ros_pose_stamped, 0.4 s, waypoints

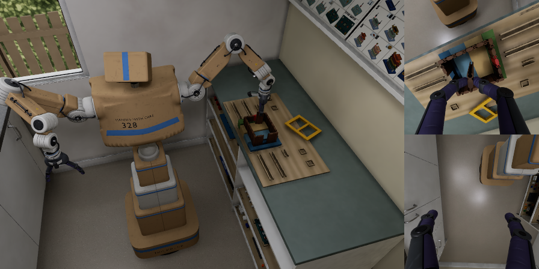R 255 -381 269, 0 0 -100, 0 100 0, 126, tips 0 -74 146, 0 74 147. L 42 662 204, 0 0 -100, -93 36 0, 5, tips 0 9 145, 0 -13 146. Base. Camera 1207 -3 1390, -66 18 -72, 27 96 -1
right_pose: {position: {x: 0.2553, y: -0.3808, z: 0.2687}, orientation: {x: 0.000, y: -1.000, z: 0.000, w: 0.001}}
right_gripper: {position: 0.1261}
right_thumb: {thumb_x: 0.0000, thumb_y: -0.0744, thumb_z: 0.1461}
right_index: {index_x: 0.0000, index_y: 0.0736, index_z: 0.1467}
left_pose: {position: {x: 0.0417, y: 0.6620, z: 0.2036}, orientation: {x: 0.565, y: -0.825, z: 0.000, w: 0.003}}
left_gripper: {position: 0.0055}
left_thumb: {thumb_x: 0.0000, thumb_y: 0.0092, thumb_z: 0.1452}
left_index: {index_x: 0.0000, index_y: -0.0128, index_z: 0.1459}
base: {forward: 0.0000, left: 0.0000, turn_left: 0.000}

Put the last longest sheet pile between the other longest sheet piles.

right_pose: {position: {x: 0.2556, y: -0.3805, z: 0.2687}, orientation: {x: 0.000, y: -1.000, z: 0.000, w: 0.000}}
left_pose: {position: {x: 0.1299, y: 0.6742, z: 0.2002}, orientation: {x: 0.702, y: -0.713, z: 0.001, w: -0.001}}
left_gripper: {position: 0.0000}
left_thumb: {thumb_x: 0.0000, thumb_y: -0.0103, thumb_z: 0.1345}
left_index: {index_x: 0.0000, index_y: 0.0164, index_z: 0.1295}
base: {forward: -0.0002, left: -0.0002, turn_left: 0.000}
